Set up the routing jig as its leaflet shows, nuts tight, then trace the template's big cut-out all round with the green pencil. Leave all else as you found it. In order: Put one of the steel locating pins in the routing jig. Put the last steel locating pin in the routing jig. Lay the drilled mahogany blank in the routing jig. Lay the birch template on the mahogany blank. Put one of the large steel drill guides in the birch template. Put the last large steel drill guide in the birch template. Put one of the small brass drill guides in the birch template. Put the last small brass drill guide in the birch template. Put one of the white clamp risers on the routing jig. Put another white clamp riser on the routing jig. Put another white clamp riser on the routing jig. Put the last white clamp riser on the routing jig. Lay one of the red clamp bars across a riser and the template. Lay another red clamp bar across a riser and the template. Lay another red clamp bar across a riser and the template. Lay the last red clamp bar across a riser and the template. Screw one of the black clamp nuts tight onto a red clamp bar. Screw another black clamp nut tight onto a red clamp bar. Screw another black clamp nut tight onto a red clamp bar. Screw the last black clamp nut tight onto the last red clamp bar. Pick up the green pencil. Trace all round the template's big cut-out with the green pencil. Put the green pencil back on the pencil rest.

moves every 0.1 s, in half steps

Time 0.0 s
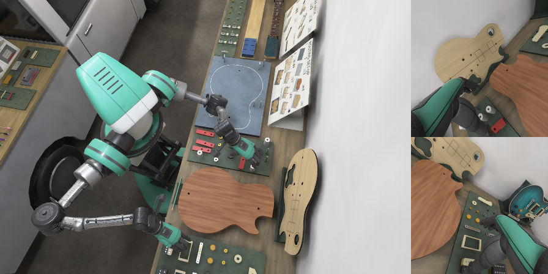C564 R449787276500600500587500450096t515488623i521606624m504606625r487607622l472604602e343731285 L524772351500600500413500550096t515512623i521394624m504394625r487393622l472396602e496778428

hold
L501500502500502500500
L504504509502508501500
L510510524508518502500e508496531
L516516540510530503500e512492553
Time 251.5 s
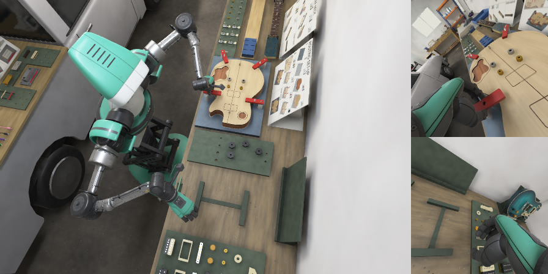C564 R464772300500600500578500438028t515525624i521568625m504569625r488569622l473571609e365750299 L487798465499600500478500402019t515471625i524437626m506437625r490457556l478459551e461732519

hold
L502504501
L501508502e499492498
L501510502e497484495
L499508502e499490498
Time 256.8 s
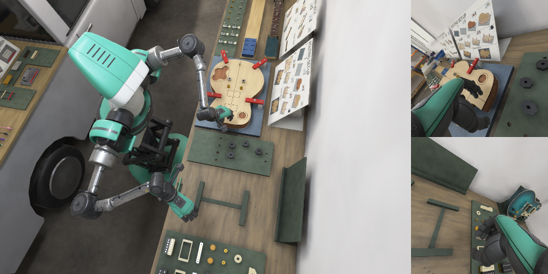C564 R464772300500600500578500437028t515525624i521568625m504569625r488569622l473571609e365750299 L506795410499600501424500435050t514486625i523421626m507421625r490460566l479460559e471725473

L536508404498534499500e501528438
L529522421497528497500
L521536442497520497500
L512548466498512499500
L506548485498506499500
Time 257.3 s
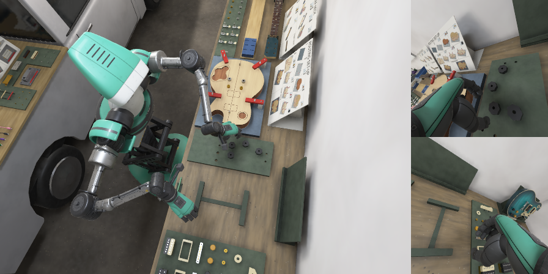C564 R464772300500600500578500437028t515525624i521568625m504569625r488569622l473571609e365750299 L513801391499600501411500454050t514486625i523421626m507421625r490460566l479460559e471733459

L503532497
hold
hold
hold
L502520501
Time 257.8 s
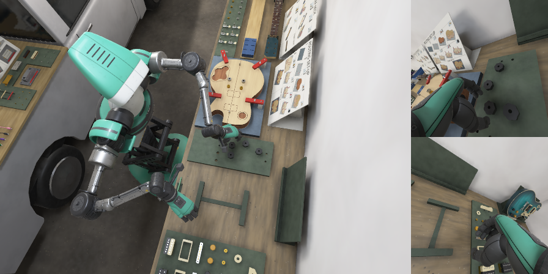C564 R464772301500600500578500437028t515525624i521568625m504569625r488569622l473571609e365750300 L513806390500600500411500455050t514486625i523421626m507421625r490460566l479460559e472735459

L502540499
L502542499
L502534501
L499528502e500508494
L498524501
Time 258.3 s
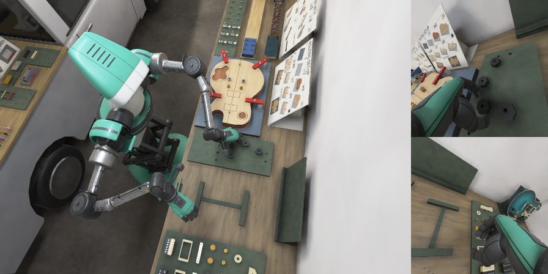C564 R464772300500600500578500438028t515525624i521568625m504569625r488569622l473571609e365750299 L514816390500600500411500455050t514486625i523421626m507421625r490460566l479460559e472740457

L499514502
hold
hold
hold
Lt501495500i500505500m500505500
L498500499
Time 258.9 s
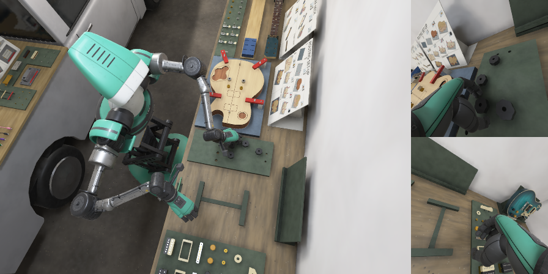C564 R464772301500600500578500438028t515525624i521568625m504569625r488569622l473571609e365750300 L514818390500600500411500455049t515485625i523421626m507421625r490460566l479460559e472740457

Lt500495500i500506500m500505500
Lt500495500i500506500m500505500
Lt500495500i500506500m500505500
Lt500495500i500506500m500505500
Lt500494500i500506500m500505500
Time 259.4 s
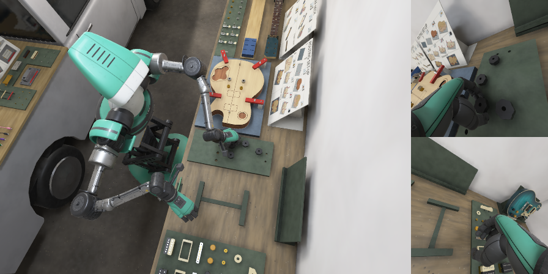C564 R464772301500600500578500438028t515525624i521568625m504569625r488569622l473571609e365750300 L513818390500600500411500455034t515479625i523430626m507429625r490460566l479460559e472741457

Lt500496499i500502499m500501500
Lt501489497i500505498m500503498r500500498l500500499
Lt501483495i499507497m499506497r500500497l500500497
Lt502481495i499509498m499508497
Lr500500497
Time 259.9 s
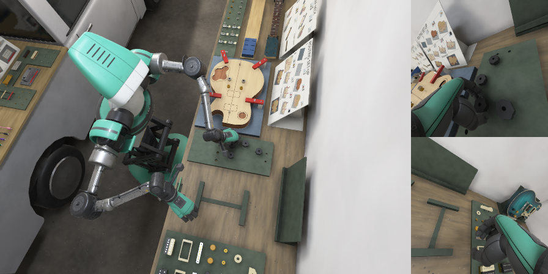C564 R464772300500600500578500438028t515525624i521568625m504569625r488569622l473571609e365750300 L513818390500600500411500455031t515476624i524431625m506430625r490460564l479460557e472741457

Lt502483496r500500497l501499498
Li499510498l501499498
Lr500500497l501499498
Ll500500498
Lr500499497l500500498
hold
Lr500499498l500500498
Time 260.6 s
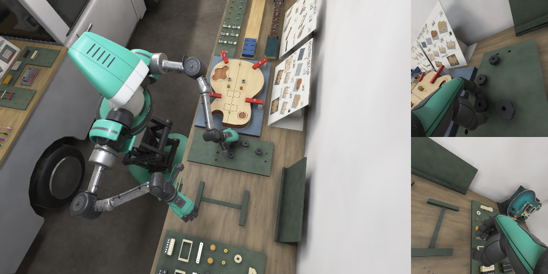C564 R464772300500600500578500438028t515525624i521568625m504569625r488569622l473571609e365750300 L513818390500600500411500455030t515476624i524432626m506430625r490459559l479459553e472741457

hold
Lr499499498l500499499
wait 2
L500482500
L500462500
L499438502
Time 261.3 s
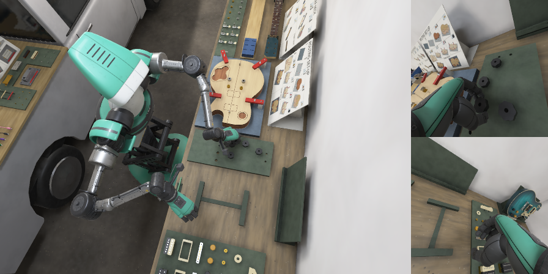C564 R464772300500600501578500438028t515525624i521568625m504569625r488569622l473571609e365750300 L514813390500600500411500455030t515476624i524432626m506430625r490458556l478458551e472739458

L499418502
L505406510e494450519
L513410527e493450531
L521432556e501464554
L528458585e505474578
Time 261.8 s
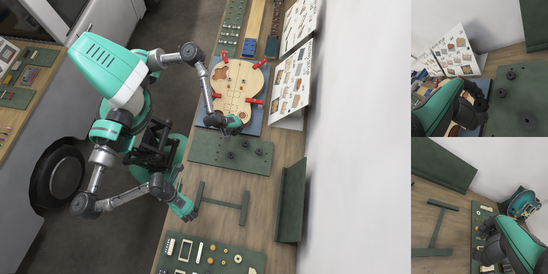C564 R464772300500600501578500438028t515525624i521568625m504569625r488569622l473571609e365750300 L516792396500600500411500455030t515476624i524432626m506430625r490458556l478458551e471727467

L531482601e503484590
L535490604e499490589
L533498603e495496590
L531500603e492502587
L531500603e486504583
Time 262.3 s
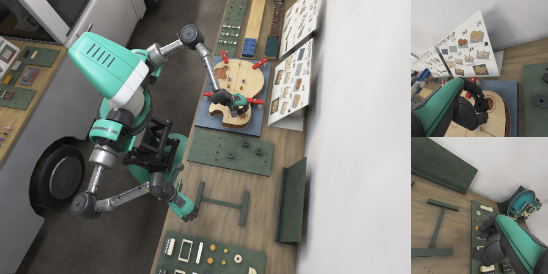C564 R464772300500600501578500438028t515525624i521568625m504569625r488569622l473571609e365750300 L526790427500600500411500455030t515476624i524432626m506430625r490458556l478458551e471725491

L528502604e480506584
L522502604e476510583
L515500606e470510583
L509500607e464512581
L503500607e458516582
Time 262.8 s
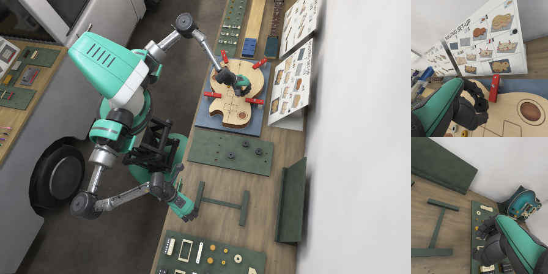C564 R464772301500600501578500438028t515525624i521568625m504569625r488569622l473571609e365750299 L530790456500600500411500455030t515476624i524432626m506430625r490458556l478458551e463728514

L497500603e455522577
L492500602e449526575
L485502604e444534573
L478502606e434550577
L470502604
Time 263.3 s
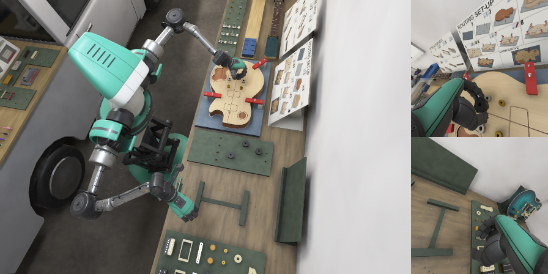C564 R464772300500600501578500438028t515525624i521568625m504569625r488569622l473571609e365750299 L526791485500600500411500455030t515476624i524432626m506430625r490458556l478458551e448737536

L466502603
L464500602i498510497m501508498r500499499l500500499
L464500602502500501500
L465500600
L465500598
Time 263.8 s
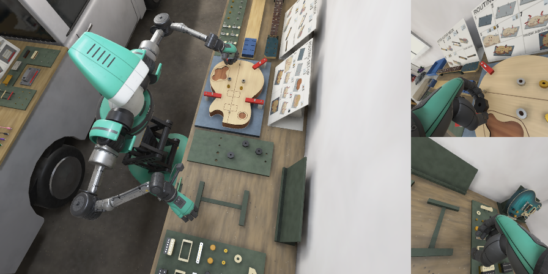C564 R464772301500600501578500438028t515525624i521568625m504569625r488569622l473571609e365750299 L517791510500600500411500455030t515477624i524432625m507431625r490457556l478458550e426753549

L467498601
L468500597e438554507
L475508580
L481518559
L489524532
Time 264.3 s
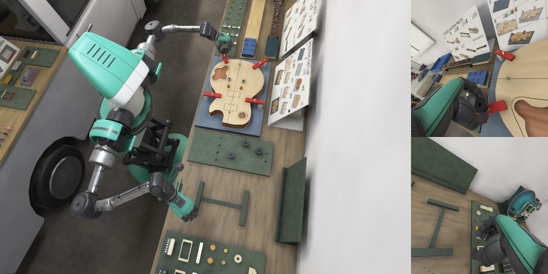C564 R464772301500600500578500438028t515525624i521568625m504569625r488569622l473571609e365750299 L509794534500600500411500455030t515477624i524432625m507431625r490457555l478458550e410765551

L497524510
L500514500
hold
L501500498
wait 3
L500502500
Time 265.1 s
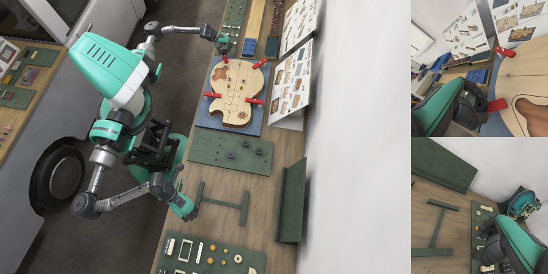C564 R464772301500600500578500438028t515525624i521568625m504569625r488569622l473571609e365750299 L509796535500600501411500455030t515477624i524432625m507431625r490457555l478458550e408766551

L501506498
L502508499
L502508501
L499510502
L498512501
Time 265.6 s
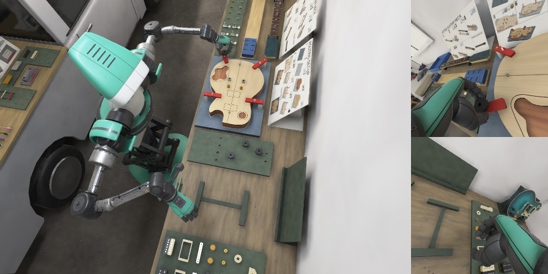C564 R464772300500600500578500438028t515525624i521568625m504569625r488569622l473571609e365750299 L510798534500600501411500455030t515477624i524432625m507431625r490457555l478458550e408766551

L498512501
L499500502
hold
hold
hold
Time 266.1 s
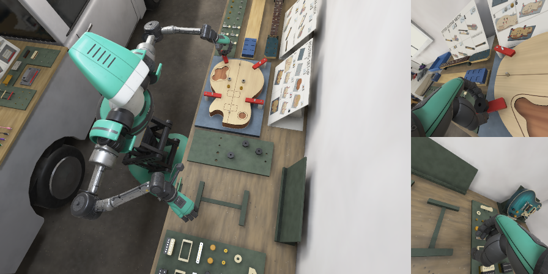C564 R464772301500600500578500438028t515525624i521568625m504569625r488569622l473571609e365751299 L510798535500600501411500455030t515477624i524432625m507431625r490457555l478458550e408766551

hold
hold
hold
L500502500
L498504499
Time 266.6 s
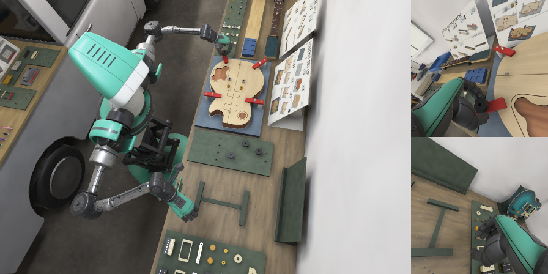C564 R464772301500600500578500438028t515525624i521568625m504569625r488569622l473571609e365750299 L510799535500600501411500455030t515477624i524432625m507431625r490457555l478458550e408766551

L498506499t503483496m499508497
L500504500
hold
L501500498
hold
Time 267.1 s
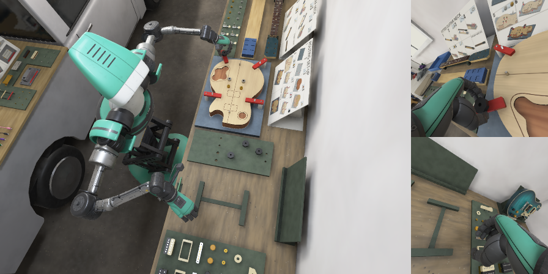C564 R464772301500600500578500438028t515525624i521568625m504569625r488569622l473571609e365750299 L510800535500600501411500455030t516477624i524432625m506431625r490457555l478458550e408766551

hold
L512498522t501491498i499505499m500504499
L525496543t501500500i500501500m500501500
L532494547t499497500i500497501m500496501
L538498534t498492499i501494501m500494501
